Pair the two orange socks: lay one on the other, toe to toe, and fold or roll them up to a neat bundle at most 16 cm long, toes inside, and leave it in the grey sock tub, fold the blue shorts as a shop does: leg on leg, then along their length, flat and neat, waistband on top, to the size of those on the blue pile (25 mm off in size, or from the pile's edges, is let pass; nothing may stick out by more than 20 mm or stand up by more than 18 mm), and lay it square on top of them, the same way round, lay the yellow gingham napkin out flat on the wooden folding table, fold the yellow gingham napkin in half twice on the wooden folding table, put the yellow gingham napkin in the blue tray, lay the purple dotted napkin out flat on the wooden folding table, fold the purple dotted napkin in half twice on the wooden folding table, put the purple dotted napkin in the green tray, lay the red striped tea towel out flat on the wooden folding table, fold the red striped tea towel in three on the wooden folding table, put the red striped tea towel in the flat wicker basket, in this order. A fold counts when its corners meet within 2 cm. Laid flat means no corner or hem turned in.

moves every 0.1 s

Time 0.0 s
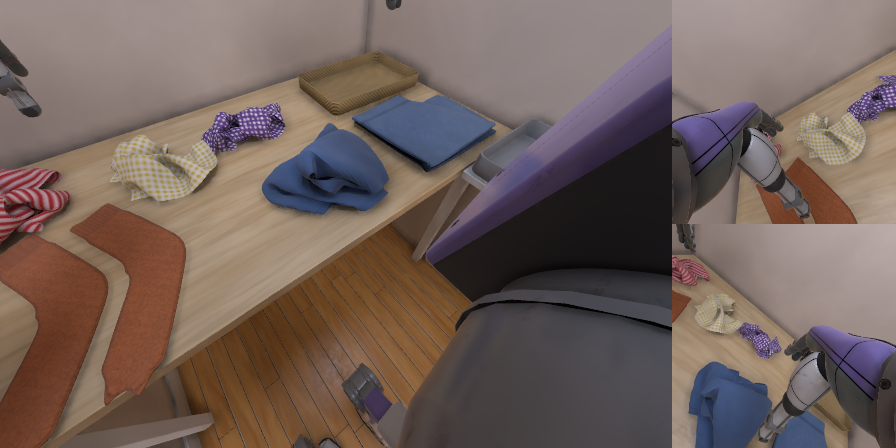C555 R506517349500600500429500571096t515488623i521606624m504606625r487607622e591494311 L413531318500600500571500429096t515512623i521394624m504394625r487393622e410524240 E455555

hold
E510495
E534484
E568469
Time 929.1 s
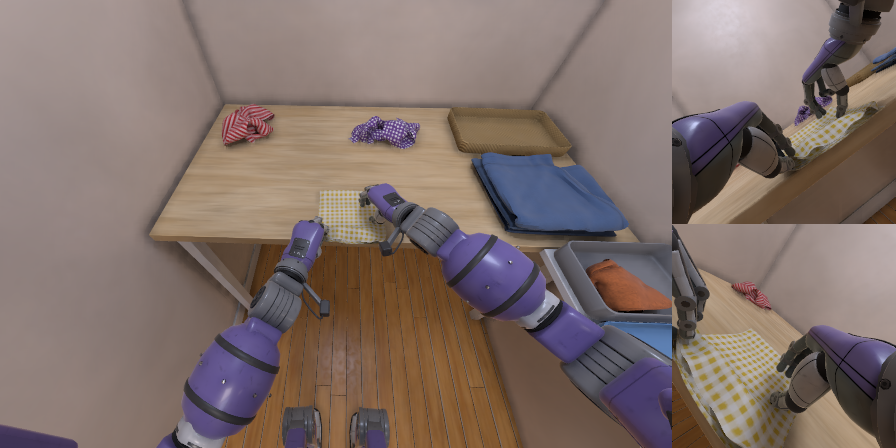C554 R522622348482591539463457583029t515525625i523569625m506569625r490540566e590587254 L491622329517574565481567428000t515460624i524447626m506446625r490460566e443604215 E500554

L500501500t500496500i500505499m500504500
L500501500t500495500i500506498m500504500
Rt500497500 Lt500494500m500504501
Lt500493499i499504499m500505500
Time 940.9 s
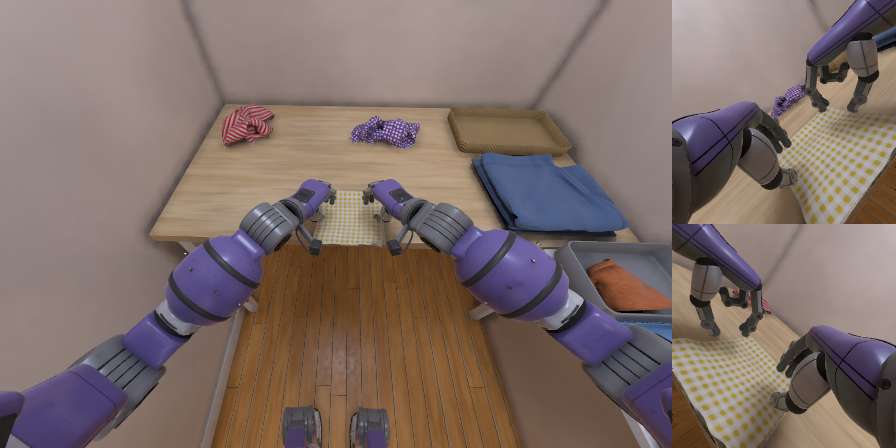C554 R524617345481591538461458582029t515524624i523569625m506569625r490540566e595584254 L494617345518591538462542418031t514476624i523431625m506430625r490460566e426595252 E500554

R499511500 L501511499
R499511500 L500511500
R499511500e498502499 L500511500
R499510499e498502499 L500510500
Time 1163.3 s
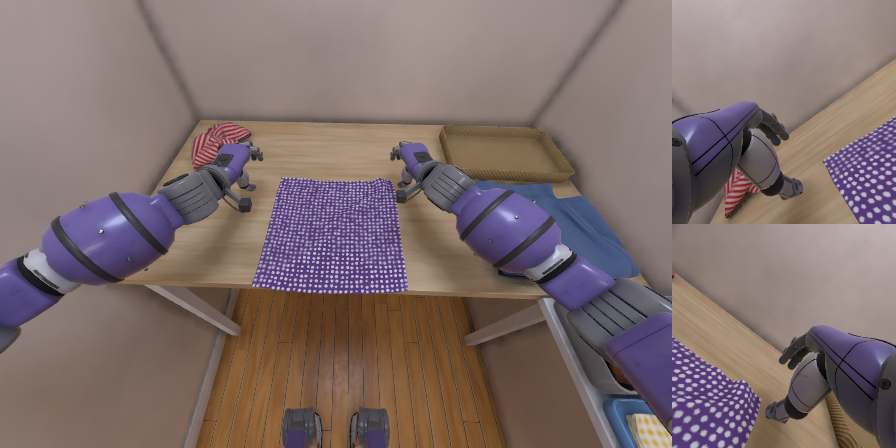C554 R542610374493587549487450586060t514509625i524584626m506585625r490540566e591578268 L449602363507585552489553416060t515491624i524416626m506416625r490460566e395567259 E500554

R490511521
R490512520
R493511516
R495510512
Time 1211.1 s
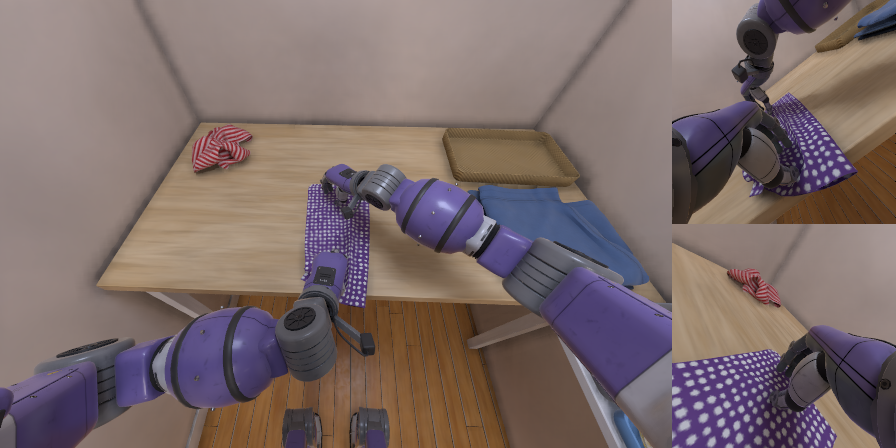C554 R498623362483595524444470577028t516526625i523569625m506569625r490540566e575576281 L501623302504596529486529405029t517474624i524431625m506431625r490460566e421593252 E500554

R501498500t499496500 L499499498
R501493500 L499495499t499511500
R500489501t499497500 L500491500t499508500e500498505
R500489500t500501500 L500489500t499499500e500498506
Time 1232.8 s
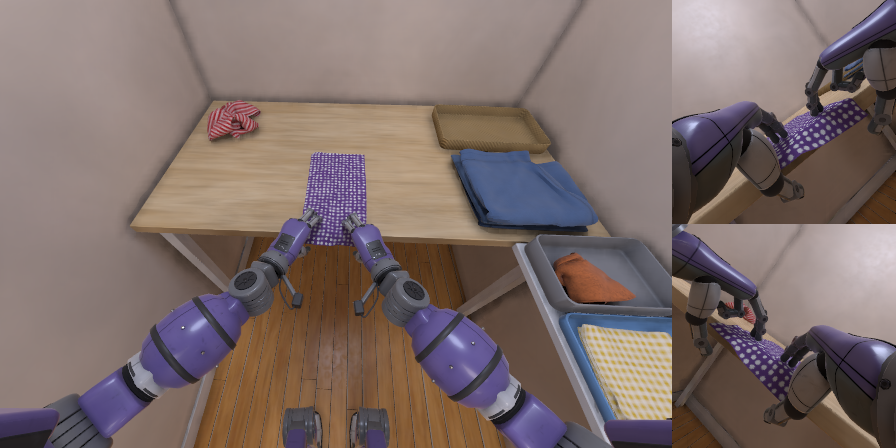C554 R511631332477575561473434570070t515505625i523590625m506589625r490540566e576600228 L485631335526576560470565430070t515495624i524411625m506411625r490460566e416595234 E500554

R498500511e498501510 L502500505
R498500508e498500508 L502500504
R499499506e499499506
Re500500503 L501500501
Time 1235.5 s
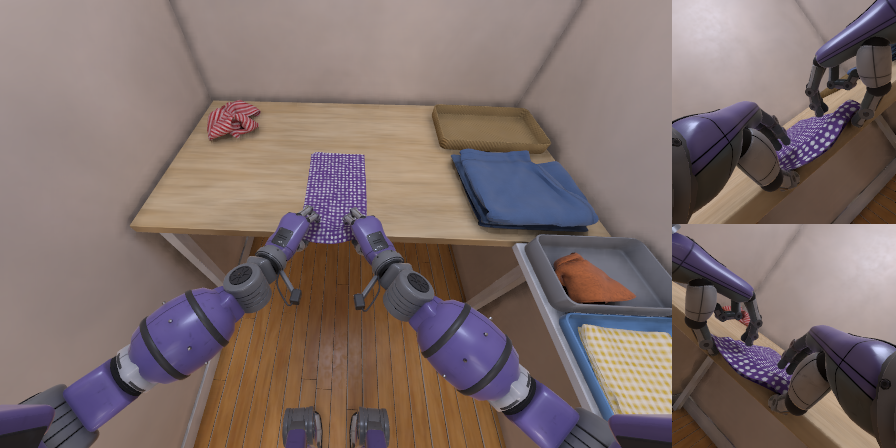C554 R511624332477575561473434570039t515520625i523574625m506574625r490540566e580598231 L484625335526576560470565430040t515480624i524426625m506425625r490460566e412593237 E500554

R500497494
R499498495
hold
R500499500
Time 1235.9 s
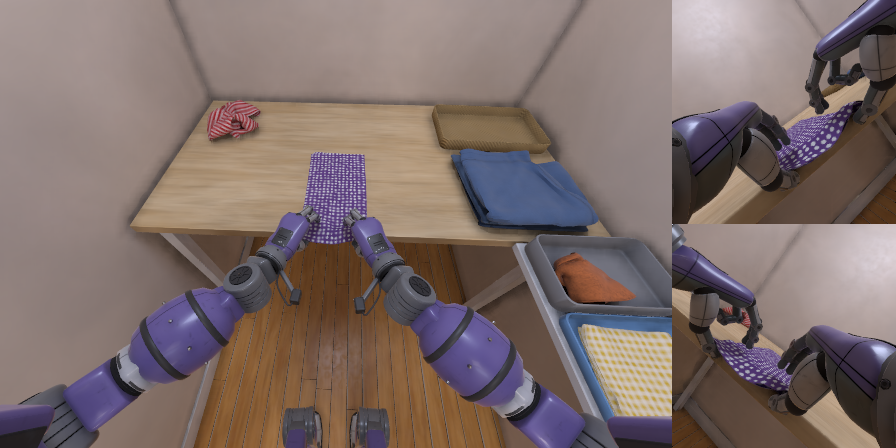C554 R511623331477575561473434571039t515520625i523574625m506574625r490540566e581598230 L484625335526576560470565430040t515480624i524426625m506425625r490460566e412593237 E500554

hold
hold
hold
R500502502
R500503504
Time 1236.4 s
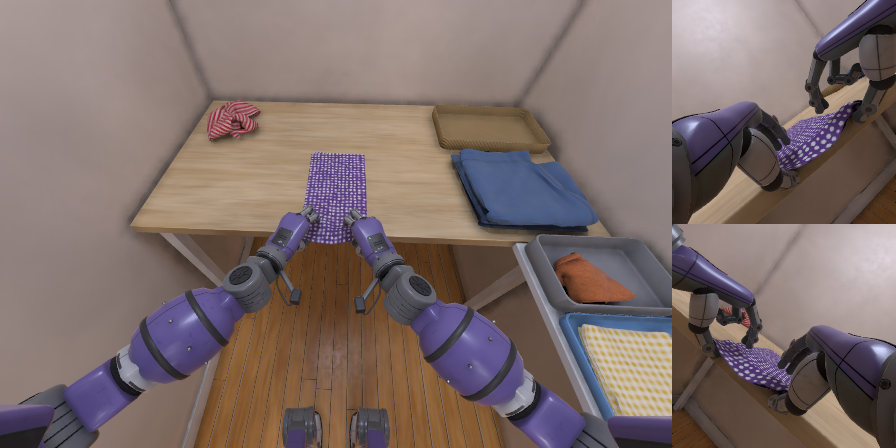C554 R511623331477575561473434570039t515520625i523574625m506574625r490540566e581598230 L484625335526576560470565430040t515480624i524426625m506425625r490460566e412593237 E500554

R500503506
R500503506
R500503506
R500503505
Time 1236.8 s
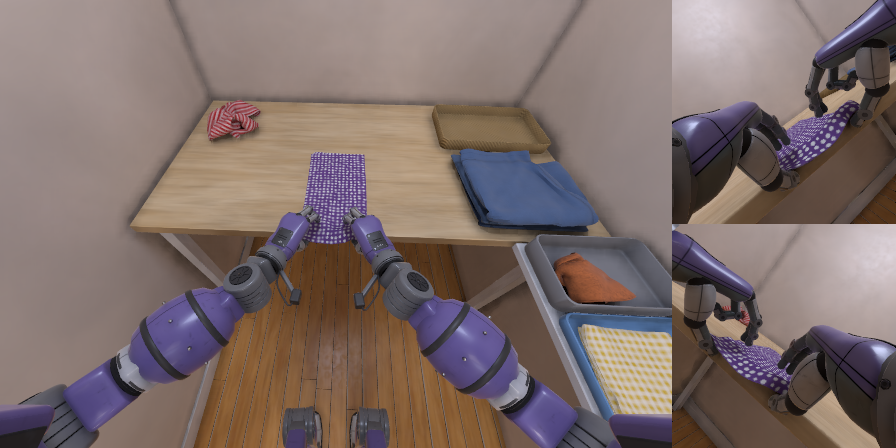C554 R511624333477575561473434571039t515520625i523574625m506574625r490540566e580599232 L484625335526576560470565430040t515480624i524426625m506425625r490460566e412593237 E500554

hold
hold
hold
R497500501
R494501501
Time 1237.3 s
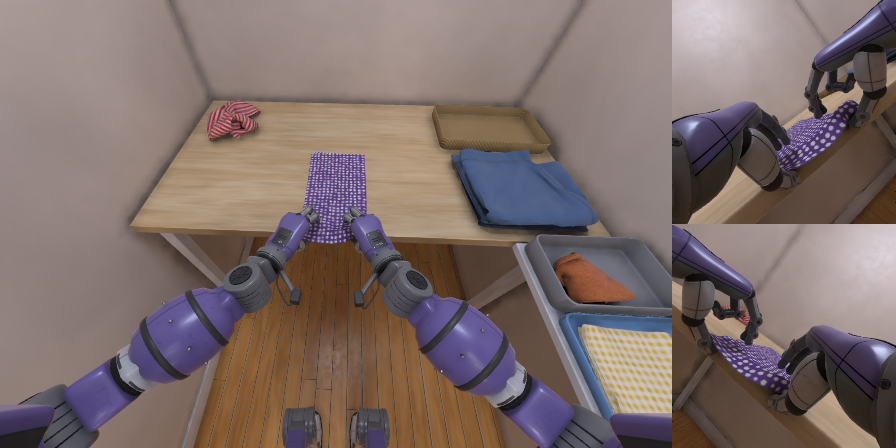C554 R510624334477575561473434570040t515520625i523574625m506574625r490540566e579599233 L484625335526576560470565430040t515480624i524426625m506425625r490460566e412593237 E500554

R492501501
R491500500
R491500500
R492500500
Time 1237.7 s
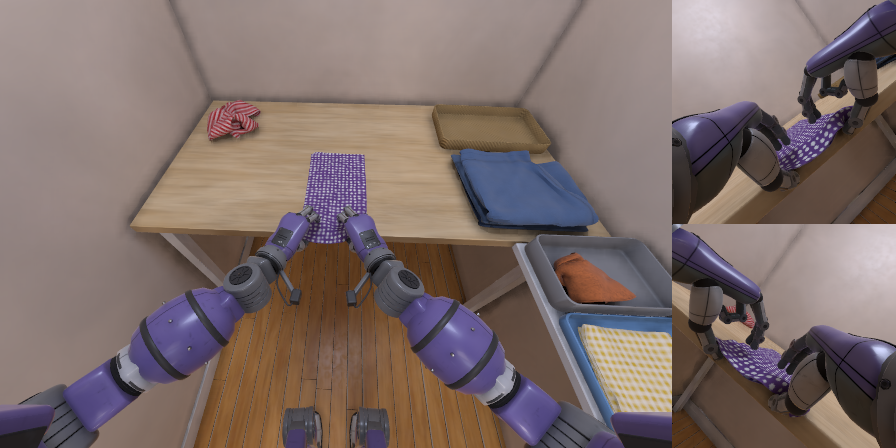C554 R507625334477575561473434571040t515520625i523574625m506574625r490540566e576600233 L484625335526576560470565430040t515480624i524426625m506425625r490460566e412593237 E500554

R492500500
R492500500
hold
hold
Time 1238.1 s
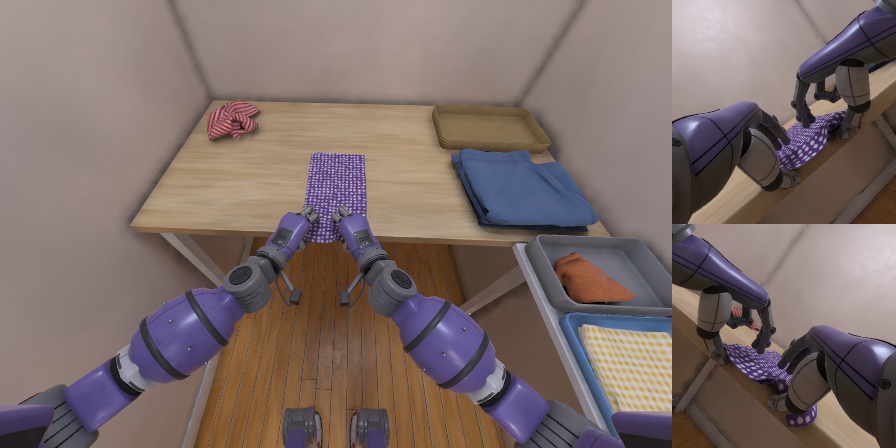C554 R504625334477575561473434571040t515520625i523574625m506574625r490540566e574601234 L484625335526576560470565430040t515480624i524426625m506425625r490460566e412593237 E500554

hold
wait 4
R500498500
R501495499
R502494499
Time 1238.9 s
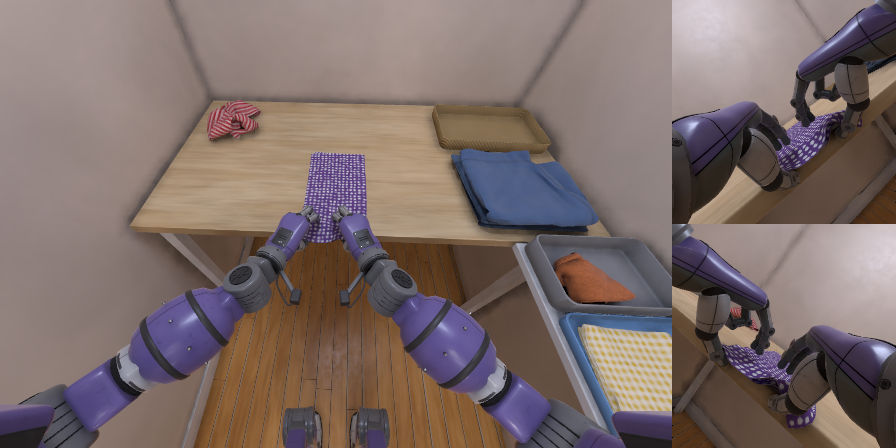C554 R504624334477575561473434571040t515520625i523574625m506574625r490540566e574600234 L484625335526576560470565430040t515480624i524426625m506425625r490460566e412593237 E500554

R503494500
R506496500
R508498500
R509500499
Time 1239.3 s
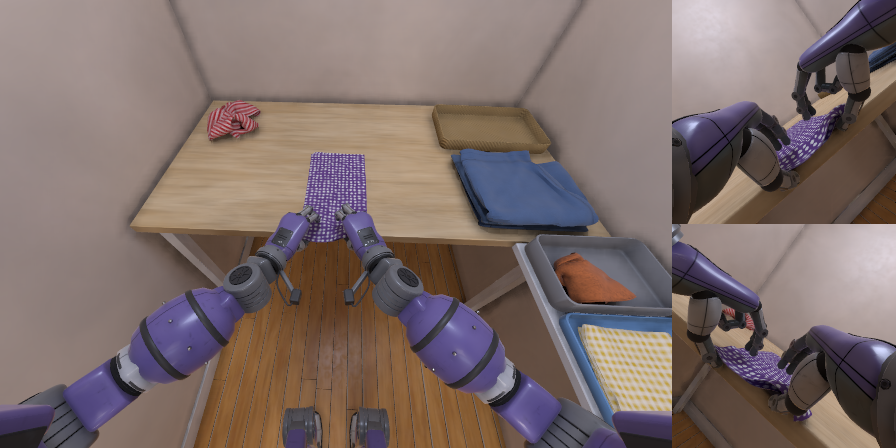C554 R506622334477575561473434571040t515520625i523574625m506574625r490540566e577599234 L484625335526576560470565430040t515480624i524426625m506425625r490460566e412593237 E500554

R509500499
R506500500
R502500500e505497503
Re504498503 Le499499501
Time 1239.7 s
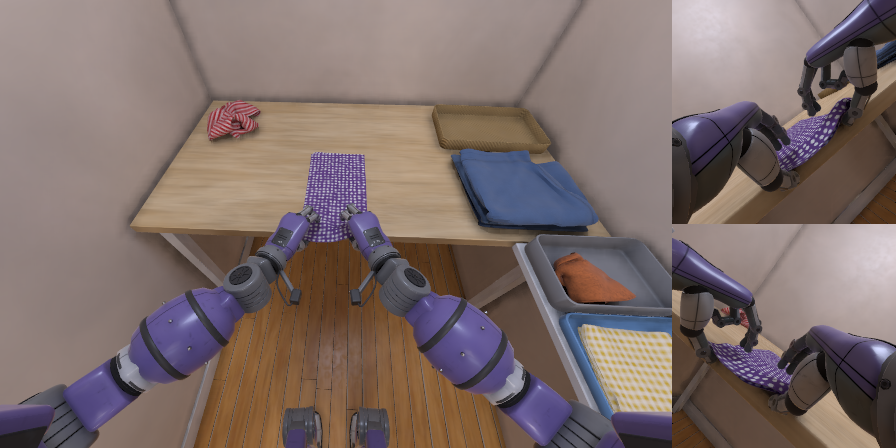C554 R509622334476575561473434571040t515520625i523574625m506574625r490540566e579599234 L484625335526576560470565430040t515480624i524426625m506425625r490460566e412593237 E500554

hold
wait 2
Rt500502500 Lt500499500
R500501499t500507500i500494500m500494500 L499500499t500494500i500506500m500506500
R501501498t500513500i500489500m500489500 L499500498t500488500i500511500m500511500
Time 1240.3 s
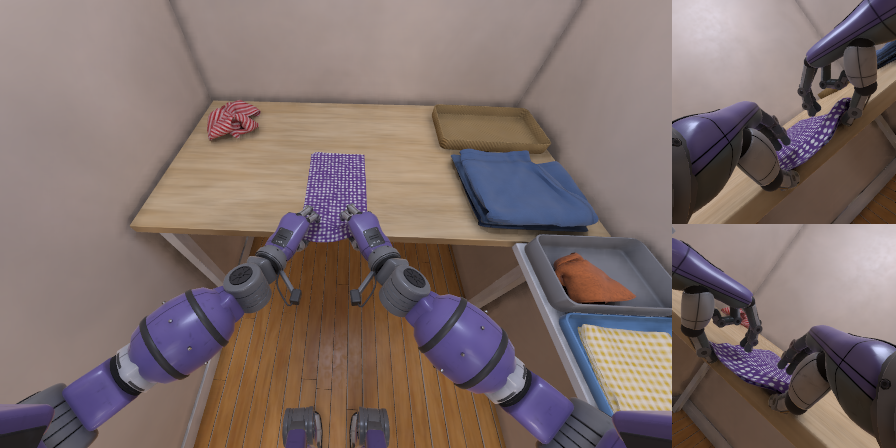C554 R509622334477575561473434571036t515522625i523573625m506573625r490540566e580598234 L484625335526576560470565430037t515479624i524427625m506427625r490460566e412593237 E500554

R501502497t500512500i500488500m500488500 L499500497t500488500i500512500m500512500
R501502497t500504500i500494500m500495500 L499500498t500495500i500505500m500505500
R501502497t500506498i500497499m500497499r500500499 L498500498t500495498i500503499m500502499r500500499
R501502497t501513496i499494498m500494498r500500497 L499500497t500499500i500502500m500502500r500499500
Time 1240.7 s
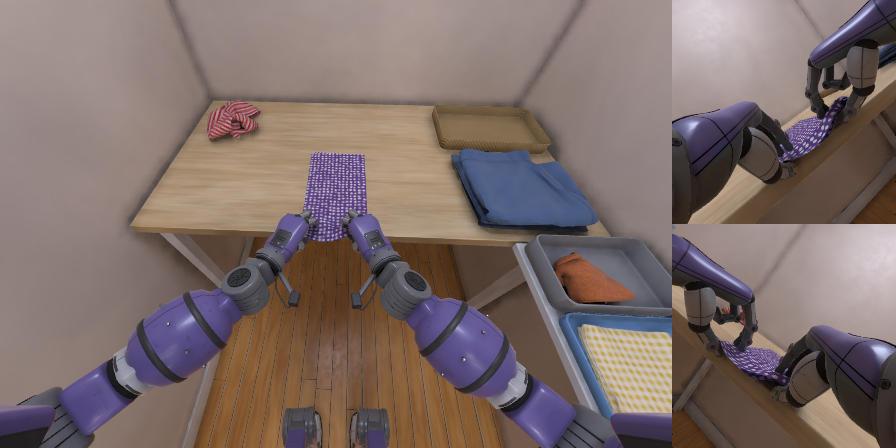C554 R509623333477575561473434571014t515533624i523562625m506563625r490540566e580598232 L484625334526576560470565430016t515468624i524438625m506437625r490460566e411592236 E500554

R502502497t502519493i499491497m499491496 L499500497t500499500i500501500m500501500
R501502497r500500497 L499500498t500493498i499503499m500504499r500500499
R501501498m500495498r500500497 L499500498t500499500i500502500m500502500r500501500
R501501498 L499500497t500499500i500501500m500501500
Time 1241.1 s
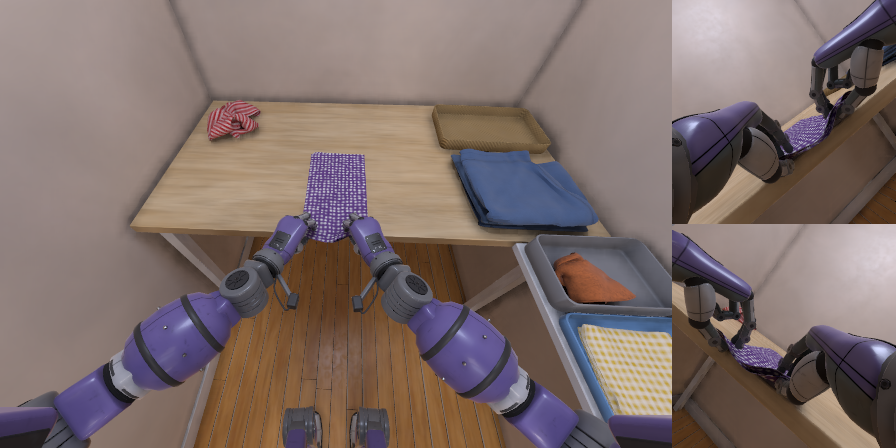C554 R510624332477575561473434570000t516543621i523558624m506558623r490540562e580599231 L483625333526576560470565430008t515463623i523441625m506440624r490460565e411592235 E500554

R501501498t501510496i499495498r500500497 Lt501493498i500503499m500503499r500500498
Ri499494498 Lt500502500i500499500m500499500r500499500
Rm499495498r500501497 Lt500496499i500502500m500503499r500499500
Lt499504502i500499501m500500501r500500502
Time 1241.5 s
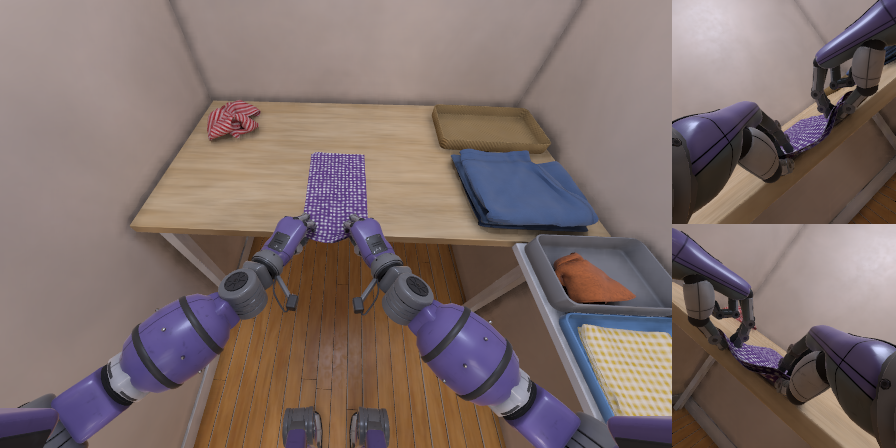C554 R510624331477575561473434571000t516543621i523557624m506558623r490541558e580599230 L483625332526576560470565430006t516462623i523442625m506441624r490459565e411592234 E500554

Rr500501498 Lt500499500r500500501
Rt501509497i499495499r500501499 Lt500503501m500499501
Rr500501499 Lt500498500i500504500m500504500
Rr500501499 Lt500498501
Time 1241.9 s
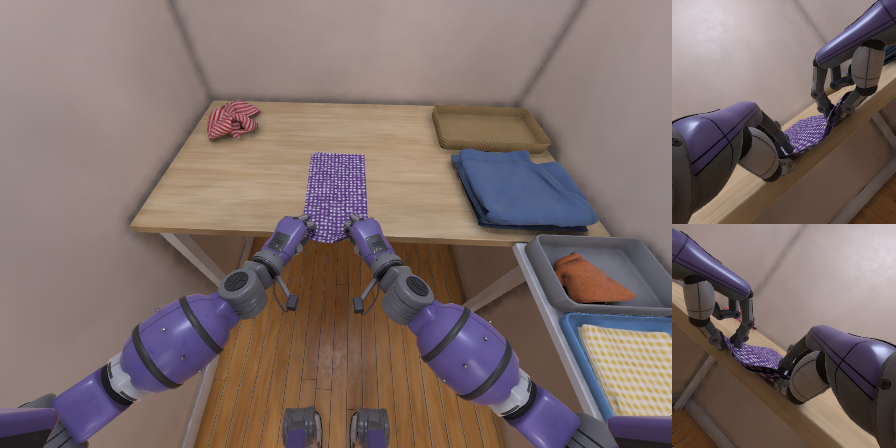C554 R510624331477575561473434571000t516543622i523558624m506557623r490542556e580599230 L483625332526576560470565430006t515463624i523442625m506443625r490459566e411592234 E500554

Ri499494498r500501499 Li500505500m500505500
Lt500497500i500505500m500505500
Lt500495500i500505500m500505500
Lt500494500i500506499m500506500
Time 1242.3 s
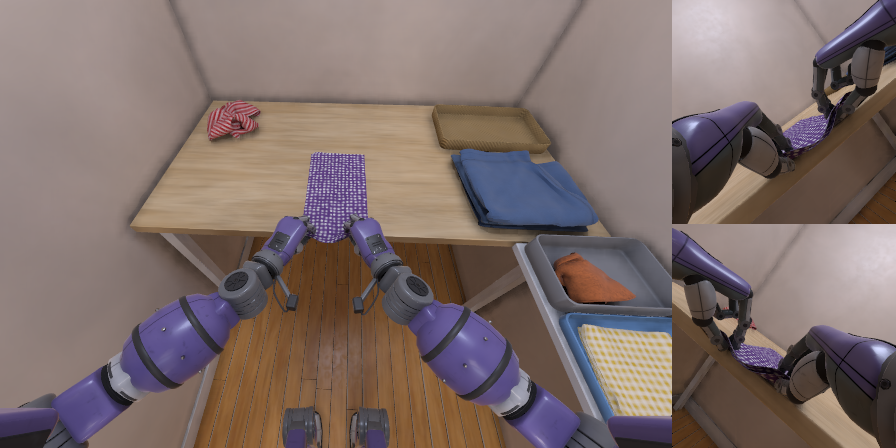C554 R510624331477575561473434571000t516543622i523557624m506557623r490543556e580599230 L483625332526576560470565430001t515463625i524447626m506447626r490459566e411592234 E500554

Rm500495498 Lt500496499i500506499m500505499
Lt500489496i499506498m499506497r500500499
Lt501481494i497509497m499509495r500500497
Lt501475491i497510496m499511494
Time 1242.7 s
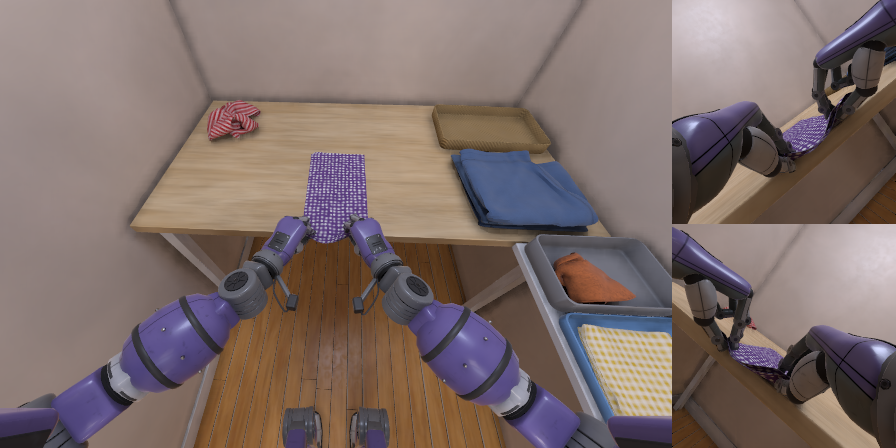C554 R510624331477575561473434571000t516543622i523557624m506557624r490543556e580599230 L483625332526576560470565430000t516464626i524450626m506448626r490459565e411592234 E500554

Li497509496r500500497
Lr500500497
hold
Li496511496r500500497
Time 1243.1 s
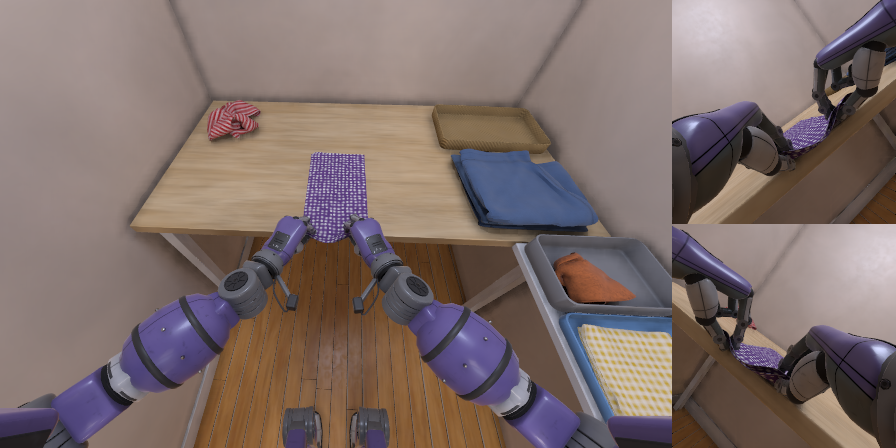C554 R510624331477575561473434571000t516543622i523557624m506557624r490543556e580599230 L483625332526576560470565431000t516462626i525449626m508448627r490459561e411592234 E500554

hold
Lr500499497
hold
Lr500499498
Lr500499498
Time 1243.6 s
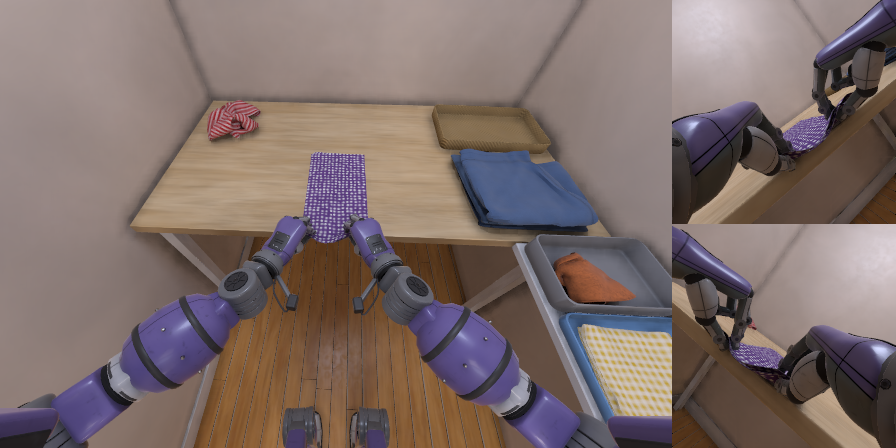C554 R510624331477575561473434571000t516543622i523557624m506557624r490543556e580599230 L483625332526576560470565431000t516462626i525450626m508448627r490458556e411592234 E500554

hold
Lr500499499
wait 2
R500495503499500500500 L500497503
R500489507 L500490507499499500500
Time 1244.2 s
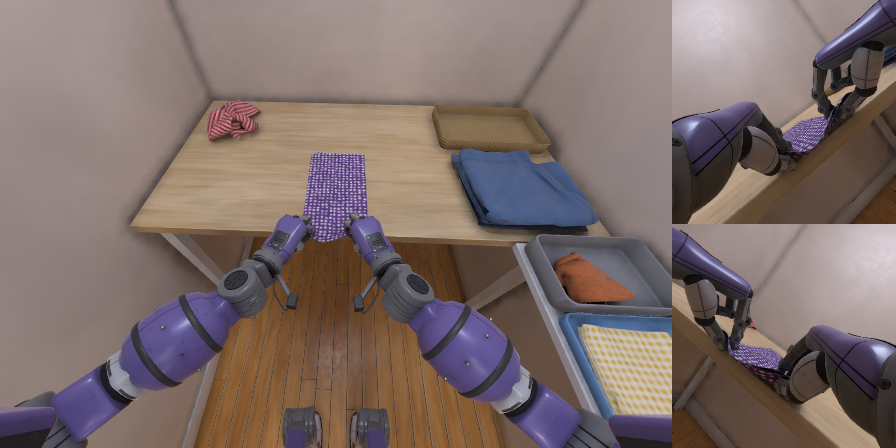C554 R510622332477576561473435571000t516543622i523557624m506557624r490543556e580598231 L483623333526576560470565430000t516462626i525450626m508448626r490457555e411592235 E500554

R500482513498500500500 L500482512497499500500
R501478517496500500500 L500477516496500500500e486483530
R501475519495500499500 L500475518495500501500e486480534
R502476520493500499500 L500475519494499501500e489479535
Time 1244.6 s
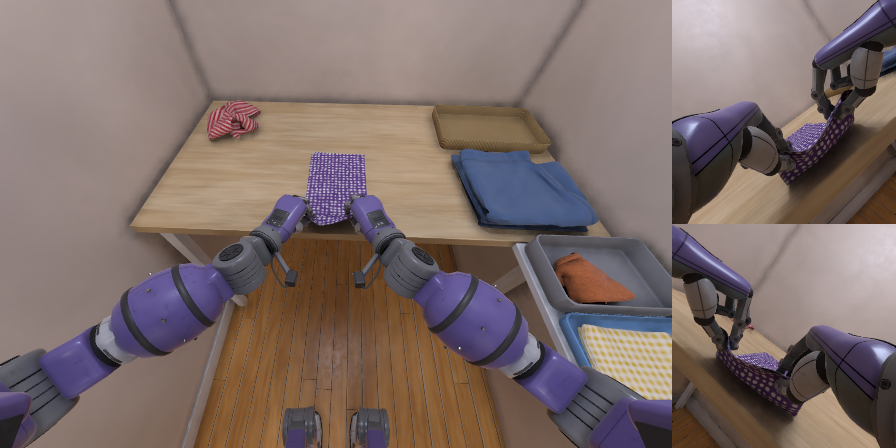C554 R510613339477579556473439575000t516543622i523557624m506557624r490543555e585594243 L483614339525579556471561426000t516462626i525450626m508449626r490457555e406586246 E500554

R502477521492500499500 L500476520492499501500
R502478521491500499500 L501478521491499502500
R502482518492500499500 L501482518492500502500
R502488512494500499500 L501488512494500501500
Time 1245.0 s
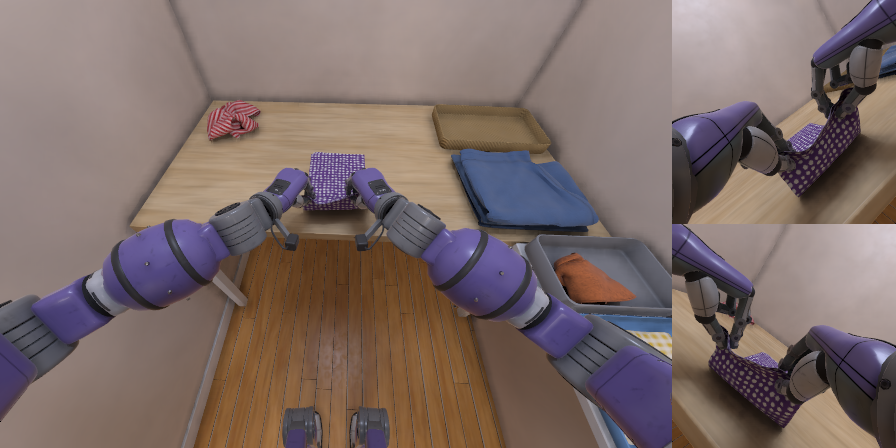C554 R511605346479586547472449581000t516543622i523557624m506557624r490543555e588587257 L484606347522586546470551419000t516462626i525450626m508449626r490457555e404577260 E500554

R501493506 L500493506
L500497502
hold
hold
B501500500
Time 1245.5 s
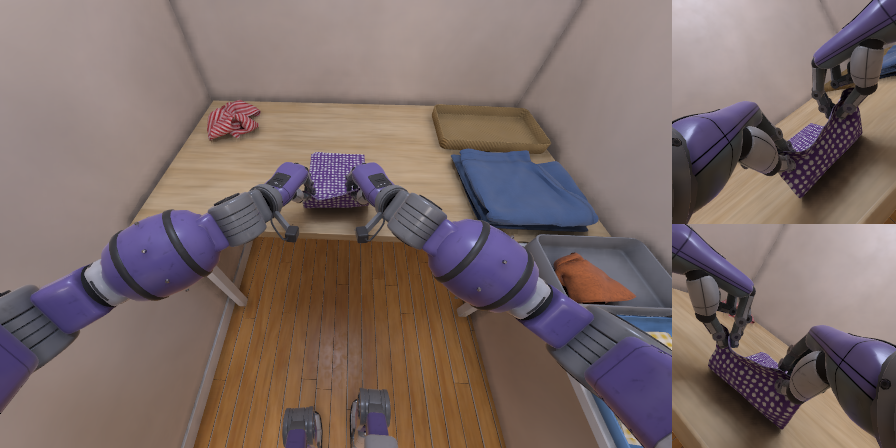C554 R511604347479587545472450582000t516543622i523557624m506557624r490543555e588586260 L484605348522586545470550419000t516462626i525450626m508449626r490457555e404576263 E500554

B509500500
B523500500
B538499500
B550499500
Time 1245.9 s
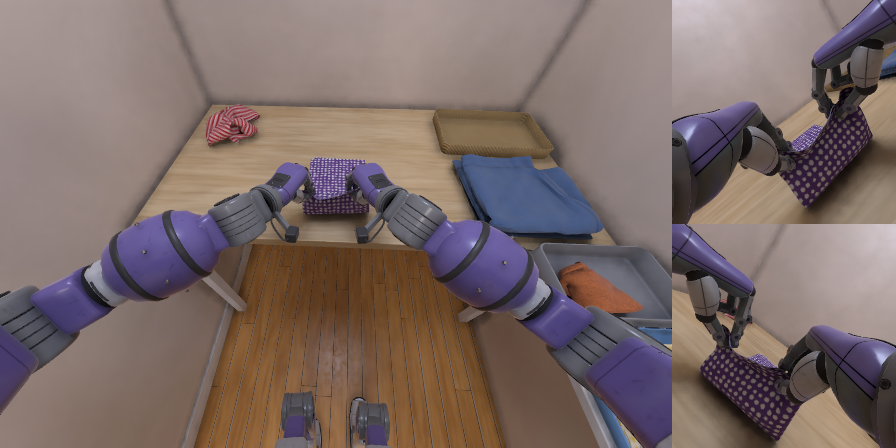C554 R511604348479586546472450582000t516543622i523557624m506557624r490543555e588586261 L484604349522586545471550419000t516462626i525450626m508449626r490457555e404576264 E500554

B555499499
B556499499
B549499500
B540499500
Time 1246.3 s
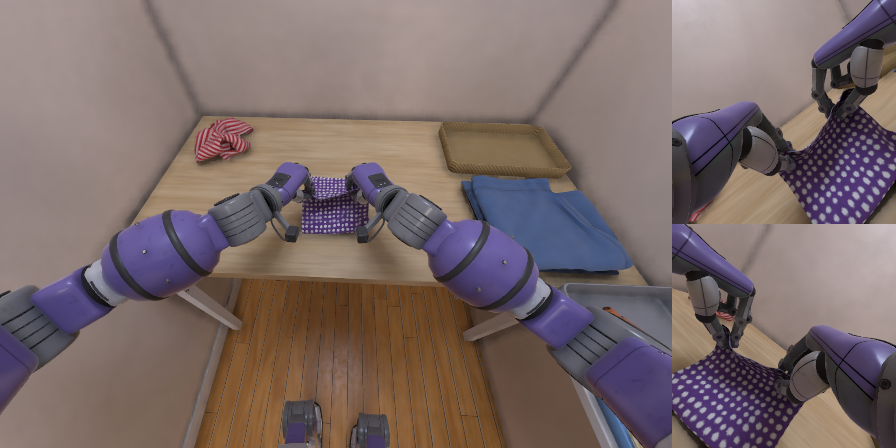C554 R511604347479587545472450582000t516543622i523557624m506557624r490543555e588586260 L484605348522587545471550419000t516462626i525450626m508449626r490457555e404576262 E500554

B525499500
B509500500
hold
hold
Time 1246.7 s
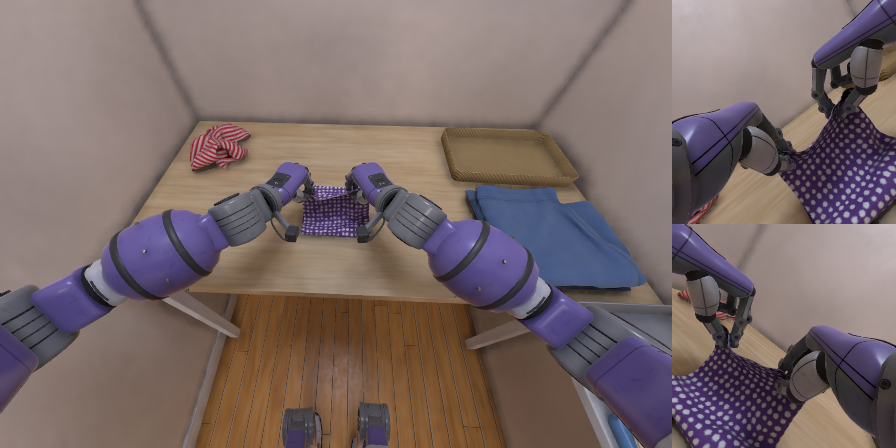C554 R511604348479586545472450582000t516543622i523557624m506557624r490543555e588586260 L484605348522586545470550419000t516462626i525450626m508449626r490457555e404576263 E500554

hold
hold
hold
hold
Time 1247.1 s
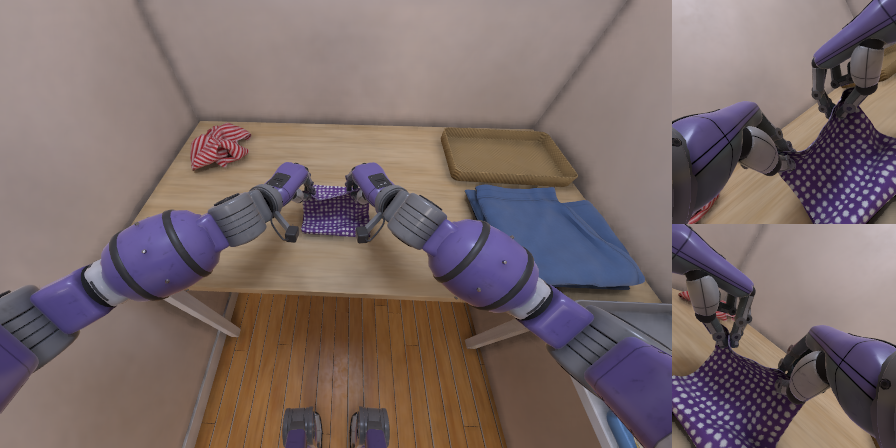C554 R511604347479586545472450582000t516543622i523557624m506557624r490543555e588586260 L484605348522586545471550419000t516462626i525450626m508449626r490457555e404576262 E500554

hold
hold
R500502503497500500500 L500502503497500501500
R501504506494500499500 L500504506494500501500
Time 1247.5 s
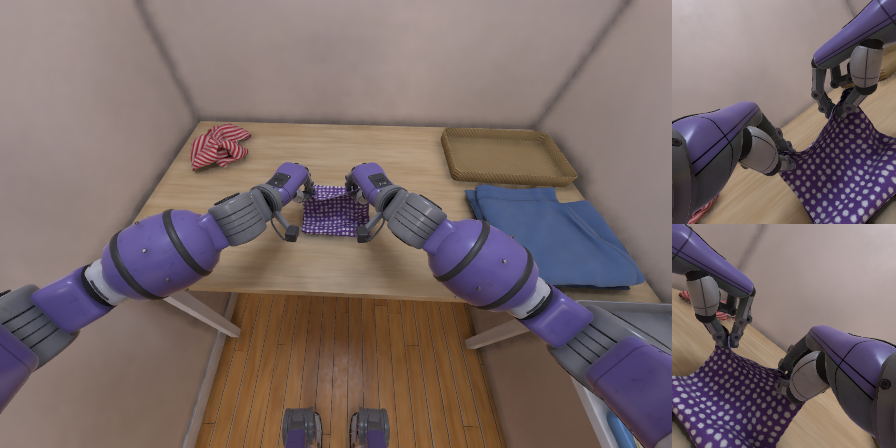C554 R511604348479587544472451583000t516543622i523557624m506557624r490543555e588586261 L484605348522587544470548418000t516462626i525450626m508449626r490457555e404575263 E500554

R501506510491500498500 L501506511491499502500
R502508513488500498500 L502509513488499502500
R502509514487500498500 L501509514487499503500
R503509513487499498500 L501509514487499503500
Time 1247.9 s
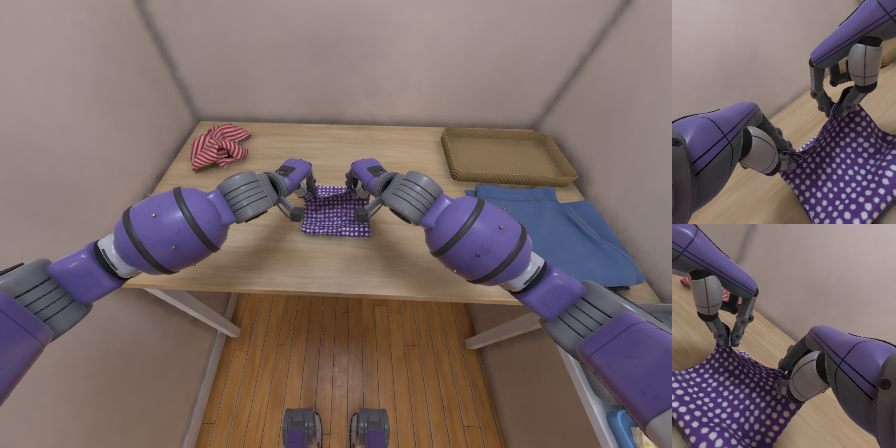C554 R512608352481594530471466589000t516543622i523557624m506557624r490543555e586581269 L484609353519594529470534411000t516462626i525450626m508449626r490457555e407572271 E500554

R502509512487499498500 L501508514487500503500
R502509512487500498500 L501509513487500502500
R502510511487500497500 L500510512488500502500
R502510510487499497500 L500511510487500503500
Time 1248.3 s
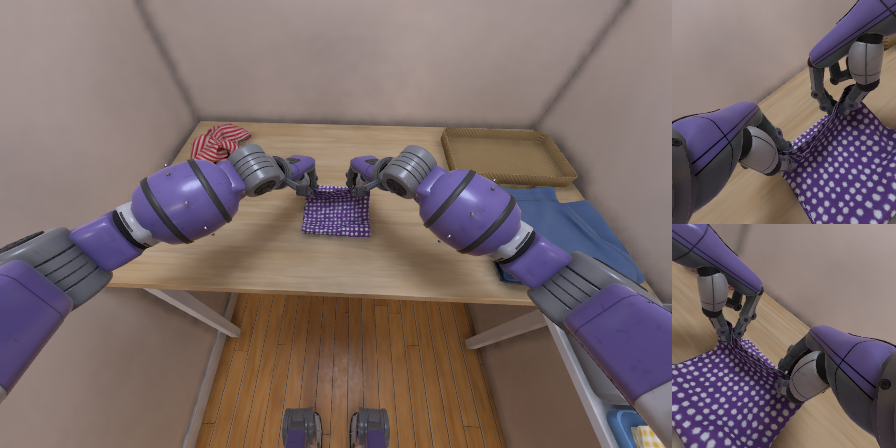C554 R512612357485598511469485594000t516543622i523557624m506557624r490543555e582577277 L484613358516598511470515406000t516462626i525450626m508449626r490457555e413567280 E500554

R502510509487499498500 L500510509487500503500
R502511509487500498500 L500510509487501503500
R503511509487500497500 L500511510487501503500
R503511508488499497500 L500511510488501502500
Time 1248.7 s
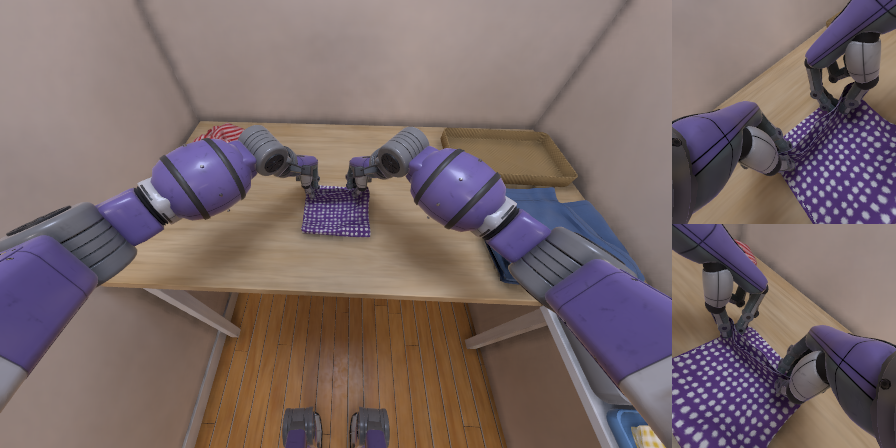C554 R513617360488599491468505595000t516543622i523558624m506557624r490543555e576573284 L485618361512599491468495405000t516462626i525450626m508449626r490457555e421564287 E500554

R502509507490499498500 L499509507490500502500
R502507505493500498500 L499507505493500502500
hold
R501502501499500499500 L498502501499500501500
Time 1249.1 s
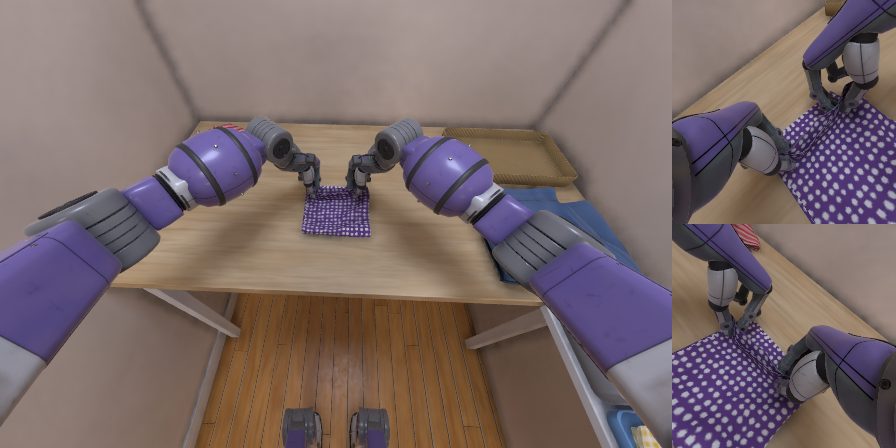C554 R513620361490598480468516593000t517543622i523558625m506557624r490543555e571570288 L485620363510598480468485407000t516462626i525450626m508449626r490457555e427563290 E500554

hold
hold
hold
R502500503502501500500t500509497 L499500503502499500500t501478492e498497501
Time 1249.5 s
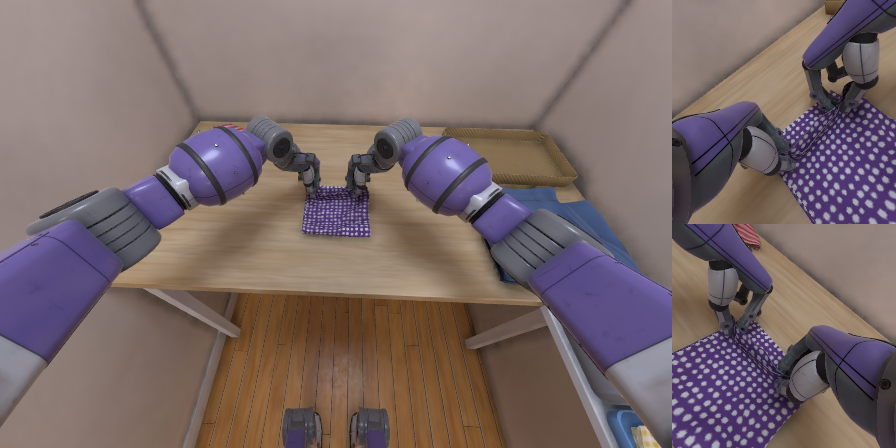C554 R513620361490597480467516593000t517543622i523558625m506557624r490543555e570570288 L485621363510597480468484407000t516462626i525450626m508449626r490457555e427562291 E500554

R501500506504502500500t499499500i500502500m500503500r500499502 L500500506504498500500t500489496i499500500m499500498r500501502
R500500507505503500500t499481502i501516501m501517502r500499505 L500500508505498500500t499511500i502481502m500481500r500501505
R499500507505503500500t498468503i501523501m500526502r500498509 L500500507505498500500t499527499i500472501m500473500r500502509
R498500507505502501500t499471502i500522501m500522501r500498508 L502499507505497499500t499530500i500471500m499472500r500502508
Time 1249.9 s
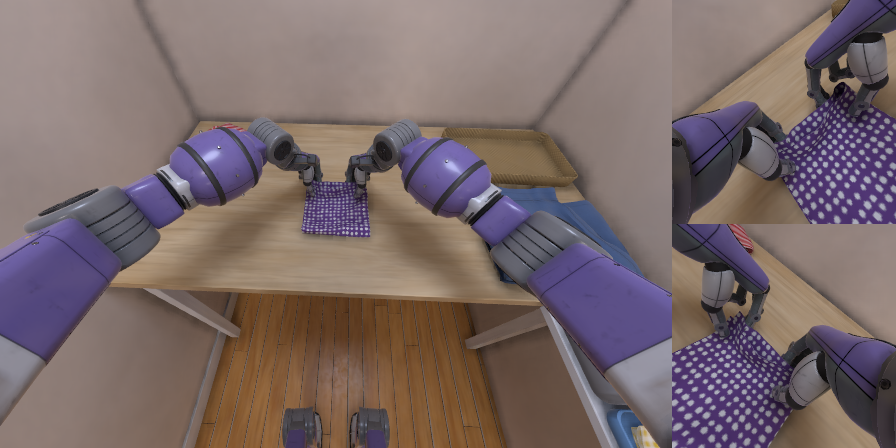C554 R513620364490598486471511595032t515526624i524572626m506573626r490541561e570571288 L485621366511598486471490405024t515472625i526434628m508432626r490459561e427562291 E500554

R498500507505502501500i500512500 L502499507505497500500t500519499i498483498
R499500506504502500500 L501500507504498500500i499492498
R498499507504502500500 L501500506504498500500
R498499507504502500500 L501500506504498499500
